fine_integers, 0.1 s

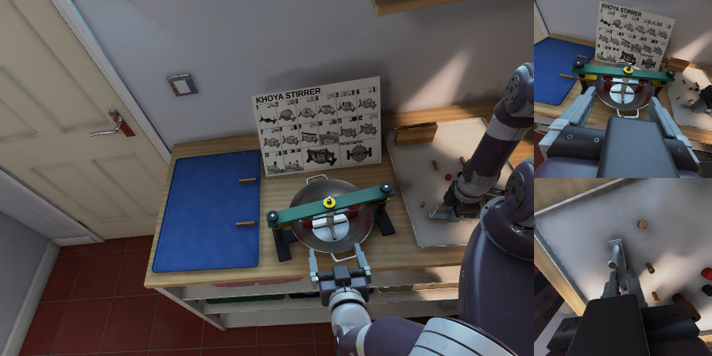R 66 -404 18, 0 0 -100, 17 -99 0, 17. L 380 -131 229, 29 -87 -40, -95 -32 0, 94. Base. Camera 339 147 937, 29 -52 -80, -95 -26 -18
6568,-40395,1800,31296,2667,47,1742,38047,-13085,22850,17827,-12843,11739,9400,0,0,0

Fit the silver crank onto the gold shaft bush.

6580,-40358,2409,31308,2668,42,0,38065,-13097,22834,17828,-12839,11738,9400,10,2,2
